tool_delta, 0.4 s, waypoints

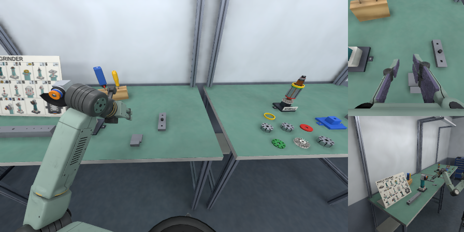R -220 352 440, -1 74 67, 100 -1 2, 33. Base. Head 9 39. Camera 481, 0 63 78, 100 0 0

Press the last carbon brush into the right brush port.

R500499500500500500500 B509483500
